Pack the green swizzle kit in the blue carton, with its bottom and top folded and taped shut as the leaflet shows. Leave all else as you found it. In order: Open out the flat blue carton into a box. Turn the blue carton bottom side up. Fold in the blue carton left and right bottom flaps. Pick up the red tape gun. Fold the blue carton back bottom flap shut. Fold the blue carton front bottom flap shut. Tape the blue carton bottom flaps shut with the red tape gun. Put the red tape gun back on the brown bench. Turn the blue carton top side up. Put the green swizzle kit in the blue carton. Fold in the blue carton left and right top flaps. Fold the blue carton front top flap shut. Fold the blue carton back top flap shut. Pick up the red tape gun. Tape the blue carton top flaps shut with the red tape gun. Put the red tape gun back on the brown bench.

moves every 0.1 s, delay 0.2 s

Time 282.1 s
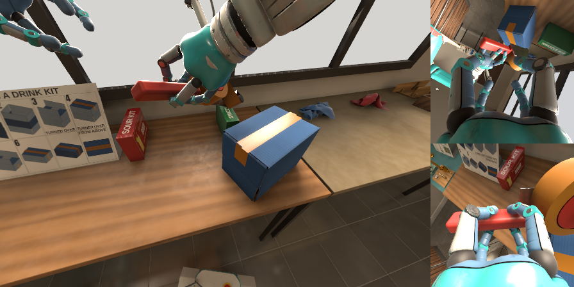C545 R485530318433567532573568510025t500481622i520500623m500520622r479500623e574447290 L445507320582557492447580527054t500534623i534500623m500466623r466500623e362466263 E506544

R521503511502489486500i463504473m499459459r539504471
R523503511502489486500i463504474m499459459r539504472
R524503511502489487500i463504473m499459459r539504472
R525502510501490487500i463504473m499459459r539504472
R527502509501490486500i463504473m499459459r539504472
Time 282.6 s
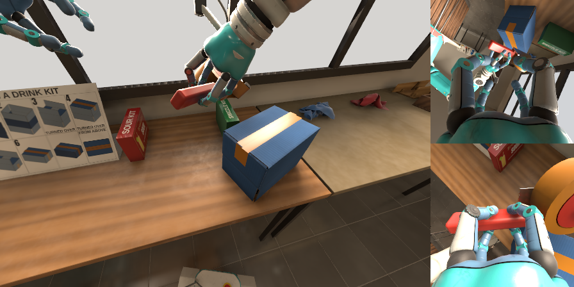C545 R496534324445582519583549526025t500481622i520500623m500520622r479500623e563435286 L445507320582557492447580528054t500534623i534500623m500466623r466500623e362466264 E506544

R528502509502489486500i463504473m499459459r539504472
R529503508502489487500i463504473m499459459r539504472
R529503507502489487500i463504473m499459459r539504472
R530503507502489487500i463504473m499459459r539504472e500503501
R530503507501489487500i463504473m499459459r539504472
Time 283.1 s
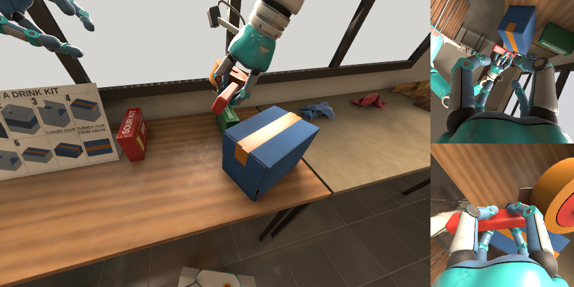C545 R509537329462592511586531541025t500481622i520500623m500520622r479500623e557432284 L445507320582557492447580528054t500534623i534500623m500466623r466500623e362466264 E506544

R530504508501490487500i463504473m499459459r539504472e505507504
R529503508502490487500i463504472m499459458r539504471
R528504507502489487500i463504472m499459458r539504471e507507504
R528503507502489487500i463504472m499459458r539504471
R529503508502489487500i463504473m499459459r539504472e508509504
